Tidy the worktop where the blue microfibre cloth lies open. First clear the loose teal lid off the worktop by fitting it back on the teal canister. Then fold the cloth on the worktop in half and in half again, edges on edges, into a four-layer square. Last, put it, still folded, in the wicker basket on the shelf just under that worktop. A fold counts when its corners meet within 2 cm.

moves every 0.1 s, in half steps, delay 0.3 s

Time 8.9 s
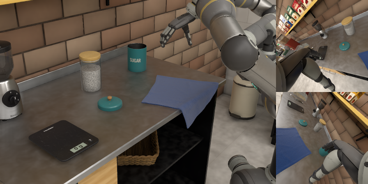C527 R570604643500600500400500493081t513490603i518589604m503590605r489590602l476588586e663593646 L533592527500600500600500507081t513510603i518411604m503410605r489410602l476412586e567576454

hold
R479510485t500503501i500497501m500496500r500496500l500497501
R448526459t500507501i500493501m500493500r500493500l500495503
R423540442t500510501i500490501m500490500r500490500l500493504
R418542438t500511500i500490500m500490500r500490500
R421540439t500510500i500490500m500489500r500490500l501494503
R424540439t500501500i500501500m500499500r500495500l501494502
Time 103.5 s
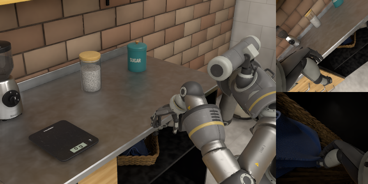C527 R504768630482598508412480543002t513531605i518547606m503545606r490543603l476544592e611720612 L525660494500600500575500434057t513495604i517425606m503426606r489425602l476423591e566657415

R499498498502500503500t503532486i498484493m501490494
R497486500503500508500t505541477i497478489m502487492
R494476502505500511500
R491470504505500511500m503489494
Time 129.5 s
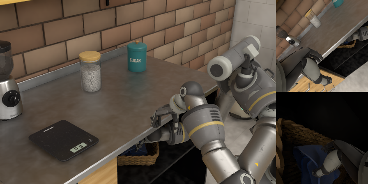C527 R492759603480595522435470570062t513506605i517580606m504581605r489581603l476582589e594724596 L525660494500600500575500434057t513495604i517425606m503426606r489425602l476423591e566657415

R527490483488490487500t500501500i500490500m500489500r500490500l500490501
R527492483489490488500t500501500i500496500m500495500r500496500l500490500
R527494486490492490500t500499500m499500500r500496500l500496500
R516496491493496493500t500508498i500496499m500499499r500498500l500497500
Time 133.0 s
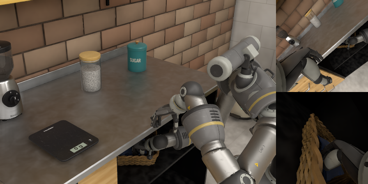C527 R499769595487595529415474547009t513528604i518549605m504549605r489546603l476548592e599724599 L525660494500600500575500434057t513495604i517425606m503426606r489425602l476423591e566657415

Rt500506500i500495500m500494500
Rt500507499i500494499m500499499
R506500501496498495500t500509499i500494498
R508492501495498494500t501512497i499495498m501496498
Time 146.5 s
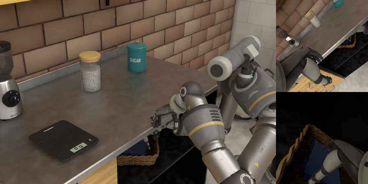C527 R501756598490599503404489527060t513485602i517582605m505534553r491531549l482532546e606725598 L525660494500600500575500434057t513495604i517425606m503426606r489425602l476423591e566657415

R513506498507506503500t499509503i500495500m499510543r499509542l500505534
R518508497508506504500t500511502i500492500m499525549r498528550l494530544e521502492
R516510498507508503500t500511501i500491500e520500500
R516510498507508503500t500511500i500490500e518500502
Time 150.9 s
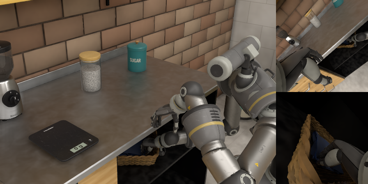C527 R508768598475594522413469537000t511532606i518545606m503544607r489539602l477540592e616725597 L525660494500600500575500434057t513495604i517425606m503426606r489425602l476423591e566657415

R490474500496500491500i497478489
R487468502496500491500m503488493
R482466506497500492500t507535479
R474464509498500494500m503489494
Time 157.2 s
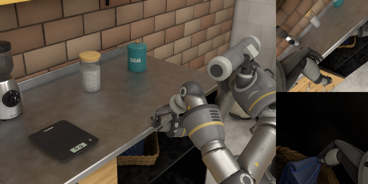C527 R481737600458585532421448533000t512540604i519544606m504539604r489538602l477540592e595724596 L525660494500600500575500434057t513495604i517425606m503426606r489425602l476423591e566657415

R523532488496502481500e498496514
R524532492496502481500e498496518
R526534491495502479500e500498510
R524532495496502481500
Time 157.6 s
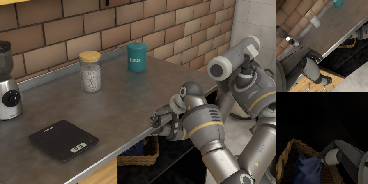C527 R485744595471590532415460535000t512540604i519544606m504539604r489538602l477540592e594724594 L525660494500600500575500434057t513495604i517425606m503426606r489425602l476423591e566657415

R516520498496500488500
hold
hold
hold
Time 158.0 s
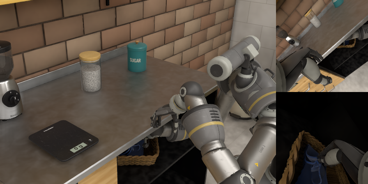C527 R491751593485594529411474538000t512540603i519544606m504539604r489538602l477540592e594724596 L525660494500600500575500434057t513495604i517425606m503426606r489425602l476423591e566657415

hold
R508508501499500498500
R518518502498500497500
R526522501496500498500
R523520501496500498500
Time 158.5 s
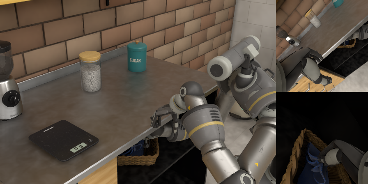C527 R492752593486595528411476538000t512540603i519544606m504539604r489538602l477540592e594724596 L525660494500600500575500434057t513495604i517425606m503426606r489425602l476423591e566657415

R523520501495498496500
R521520502495498496500
R521520505495500496500
R518520504495500496500
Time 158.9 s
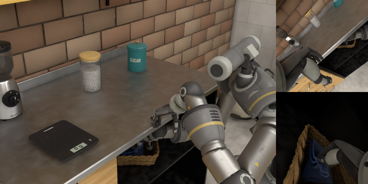C527 R497757593488596525410479538000t512540603i519544606m504539604r489538602l477540592e599724596 L525660494500600500575500434057t513495604i517425606m503426606r489425602l476423591e566657415

R515520504495500496500
R514520505496500498500
R512518506496500498500
R512516506495500496500
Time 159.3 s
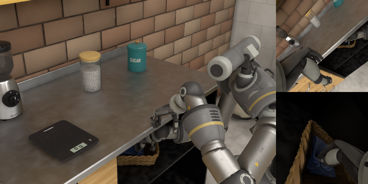C527 R501761594491597522409483538000t512540603i519544606m504539604r489538602l477540592e602724598 L525660494500600500575500434057t513495604i517425606m503426606r489425602l476423591e566657415

R508510504
hold
hold
hold
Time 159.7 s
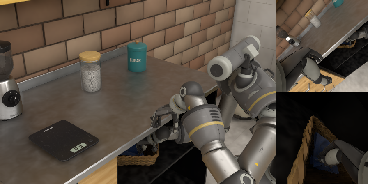C527 R504765595493598518409486539000t512541603i519544606m504539604r489538602l477540592e605724599 L525660494500600500575500434057t513495604i517425606m503426606r489425602l476423591e566657415

R501504502
R503510500498498501500
R504512502
R504510502498500501500
hold
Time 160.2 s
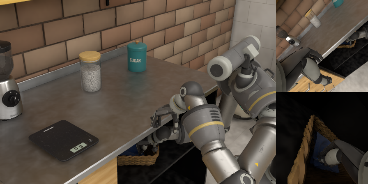C527 R504765595493598518409486539000t512541603i519544606m504539604r489538602l477540592e605724599 L525660494500600500575500434057t513495604i517425606m503426606r489425602l476423591e566657415

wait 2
Rt505527484i497481491m500494497r500502500l500501500
R500504500t503509495i498494497m500504500r499509501l499507501
Rt501487501i499508499m499512501r499516500l499514501
Rt501482501i499513500m499515502r500516500l500519500
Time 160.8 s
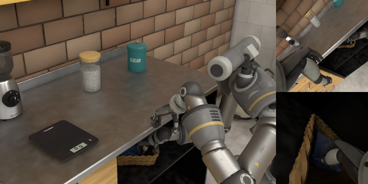C527 R504767595492598517409486539000t512541603i519544606m504539604r489538602l477540592e606724599 L525660494500600500575500434057t513495604i517425606m503426606r489425602l476423591e566657415

Rt502477502i499515500m500513501l501512499
Rt501484501i499510499m500513500r501505500l501506499
Rt500495500i499506498m500510499
Rm500508500
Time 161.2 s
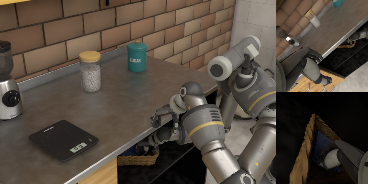C527 R504767595492598517409486539011t512529604i518554606m503551605r489555602l476556593e606724599 L525660494500600500575500434057t513495604i517425606m503426606r489425602l476423591e566657415

R502500499t500502500i500500499
R504500499i500498500
R506502498i500496500m500502501
R506502498i500495500m500501501
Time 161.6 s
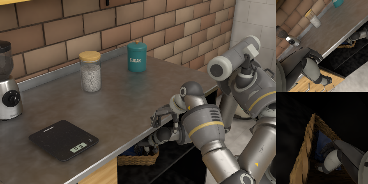C527 R504767595492598517409486539029t513520604i517563604m503560604r490558602l477559592e606724599 L525660494500600500575500434057t513495604i517425606m503426606r489425602l476423591e566657415

R505502496i499494500m500500501
R505502496i499494500m500499501
R506502498m500498501
Ri500495500
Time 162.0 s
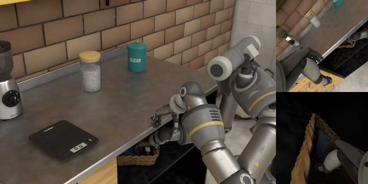C527 R506767595492598517409486539028t513521604i518561605m503562605r490558602l477559592e607724599 L525660494500600500575500434057t513495604i517425606m503426606r489425602l476423591e566657415

R502500499m501499501
Rm501499501
R502494499
R500482500501500502500m500499500
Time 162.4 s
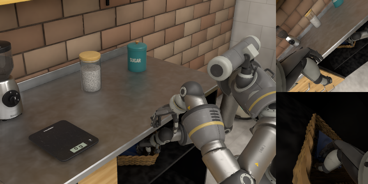C527 R506768595492598517409486539025t513521604i517558605m503559606r490558602l477559592e608724599 L525660494500600500575500434057t513495604i517425606m503426606r489425602l476423591e566657415

R498472504501500504500i500498500
R497470507501500504500
R497472517501504504500i500499500m500501499e499496516
R495476534501512504500i500500499
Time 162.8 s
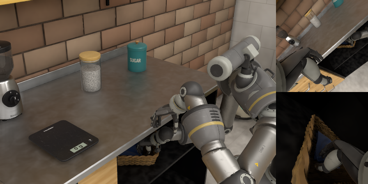C527 R507765595491598517409485539023t513521604i517556605m504557606r490558602l477559592e609724599 L525660494500600500575500434057t513495604i517425606m503426606r489425602l476423591e566657415

R491480549501518504500i500501500
R489484557499520506500
R489488560500520507500i500501500
R490490561500520507500i500501500
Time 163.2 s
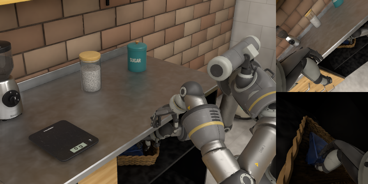C527 R506759600489598518412481544023t513521604i518555605m503558605r490558602l477559592e609724601 L525660494500600500575500434057t513495604i517425606m503426606r489425602l476423591e566657415

R492490560499522506500i500502500
R492488560499522506500m500499500
R492492547501516504500
hold
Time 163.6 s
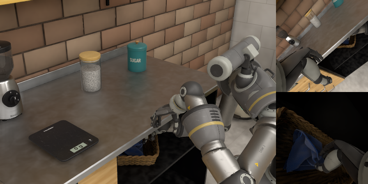C527 R503757613487597520420478556024t513521604i518556605m503558605r490558602l477559592e607724602 L525660494500600500575500434057t513495604i517425606m503426606r489425602l476423591e566657415

R499498506i500502500
hold
Ri500501501m500499500
hold
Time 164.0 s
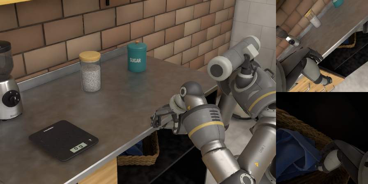C527 R502755620486597521427476563024t513521604i518557605m503558605r490558602l477559592e605723602 L525660494500600500575500434057t513495604i517425606m503426606r489425602l476423591e566657415

R500500490496506501500m500498500
R501502474490518503500
R503502463486524505500e487508465
R504502460485526503500e485504479
R502502462485526503500e483502487
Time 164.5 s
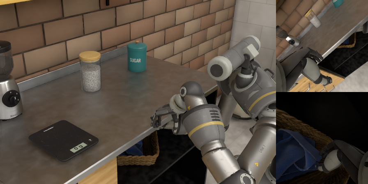C527 R502755619487597519429477566024t513521604i518558606m503557605r490558602l477559592e605724601 L525660494500600500575500434057t513495604i517425606m503426606r489425602l476423591e566657415

R504504460485528503500i499500499e482502486
R506508464485528503500m500500499e485500489
R504508468488526504500e485500493
R505508469488524504500m500501500e486500495
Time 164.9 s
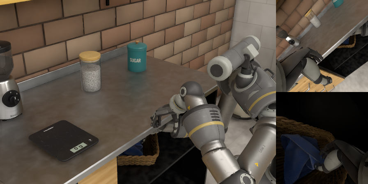C527 R503756610487598511444483581024t513521604i518558606m503557605r490558602l477559592e602725596 L525660494500600500575500434057t513495604i517425606m503426606r489425602l476423591e566657415

R505510469488524504500e486500495
R505510469488526504500i501500500e486498495
R505512472488526504500e486498495
R504516478489522505500e490500497
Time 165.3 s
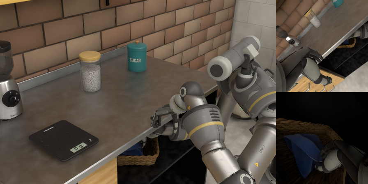C527 R504758603485599504461490591024t513521604i517558605m503557605r490558602l477559592e599725594 L525660494500600500575500434057t513495604i517425606m503426606r489425602l476423591e566657415

R504518485491514504500e497500502
R503518493492508503500e500498507
R502518496495506504500e503498510
R502516499497504502500e501498509
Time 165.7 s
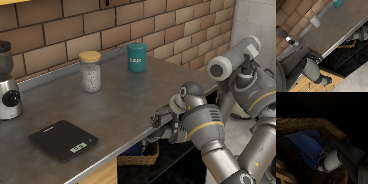C527 R505761598482598499477497597024t513521604i518558605m503557605r490558602l477559592e596725593 L525660494500600500575500434057t513495604i517425606m503426606r489425602l476423591e566657415

hold
R500502500498500501500
hold
Ri499500501
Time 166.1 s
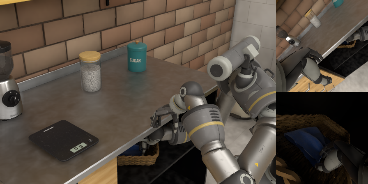C527 R505764597480598497481500598024t513521604i518558605m503557605r490558602l477559592e596724595 L525660494500600500575500434057t513495604i517425606m503426606r489425602l476423591e566657415

hold
R500502500500496497500
R500508497501492492500
R501512494503490488500i500499500
R501514492504488485500
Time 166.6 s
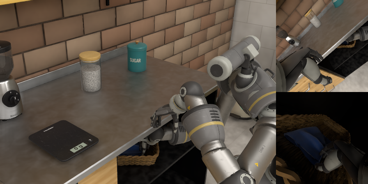C527 R505764597479598496481500598024t513521604i517558606m503558605r490558602l477559592e596724595 L525660494500600500575500434057t513495604i517425606m503426606r489425602l476423591e566657415

R501510494503490488500i500499499
R500506497
hold
hold
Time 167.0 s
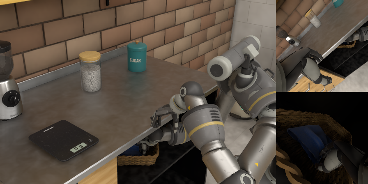C527 R505766596487599497474500597024t513521604i517558606m503558605r490558602l477559592e595724595 L525660494500600500575500434057t513495604i517425606m503426606r489425602l476423591e566657415

hold
Rt498486500m500492500r499491499l500489499
Rt496478501m501487494r500487495l501488498
Ri500499500m501487494r501487495l502488497
Rt498486499m501488493r502488494l504489496
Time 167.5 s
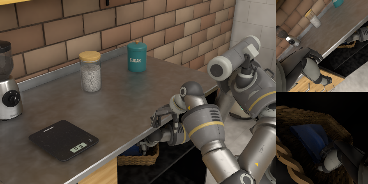C527 R506767595490599498472500596024t513521604i517558605m503558605r490558602l477559592e594724595 L525660494500600500575500434057t513495604i517425606m503426606r489425602l476423591e566657415

Rm500489492r502488493l504490495
Rm500489492r501489492l504490494
Rt499493498m500490491r501490491l504491494
Rt500497498m500493492r500493492l503494494
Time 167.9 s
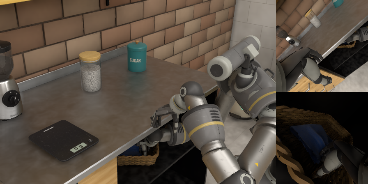C527 R506767595490599498472500596039t509499605i518558605m504542599r490542597l479544589e594724595 L525660494500600500575500434057t513495604i517425606m503426606r489425602l476423591e566657415

Rt501500499m500496494r501495493l502496495
Rt501502499m500499495r501497495l502498496
Rt500500499m500500496r501499495l502498496
Rt499494499m501500496r500499496l502499496
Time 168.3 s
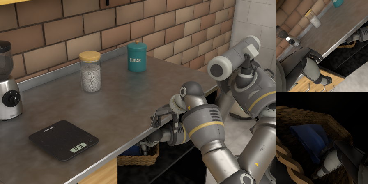C527 R506767596490599498472500596033t509497605i518557605m504529588r492529586l483532581e594724595 L525660494500600500575500434057t513495604i517425606m503426606r489425602l476423591e566657415

R500500500t499495500m501500496r500500496l502499496
R503488500498502501500m500500496r500500496l502499496
R504476502498502504500t499495500m500500497r500500496l502499496
R506470508499504506500t499495499m500500498r500500497l502499496
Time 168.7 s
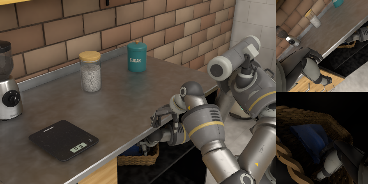C527 R506767595490599498472500596033t509497604i518558605m505528581r493526579l484529575e594724595 L525660494500600500575500434057t513495604i517425606m503426606r489425602l476423591e566657415

R507472517497504507500t500495498l501499496
R509478526499506508500t501500500l501500496
R510484535499508508500t500502501
R513488538499508508500t500503501
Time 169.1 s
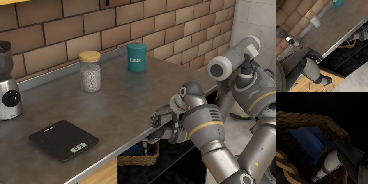C527 R507762596487599497474500597037t508492604i518557605m505528577r493525574l484528571e595724596 L525660494500600500575500434057t513495604i517425606m503426606r489425602l476423591e566657415

R511490536497508507500l501500500
R506494523e509498516
Rt500501500
R500500500
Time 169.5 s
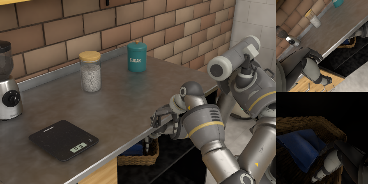C527 R509758604481598496479500598036t508494604i518557605m505528577r493526574l484528567e600724599 L525660494500600500575500434057t513495604i517425606m503426606r489425602l476423591e566657415

hold
Rt504501500i500505500m499511515r498511515l497509514
R498502504501500502500t504505500m498534528r497537528l492536524
R495500511500502503500t503508500
R495500514t501510500
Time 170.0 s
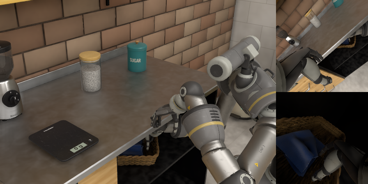C527 R509758606480598496481500598035t509495604i518557605m505528577r493526574l485528568e601724601 L525660494500600500575500434057t513495604i517425606m503426606r489425602l476423591e566657415

R495500514498502504500t500510500
R495500514498502504500t500510500
R495500514500504503500
R494500512498504501500
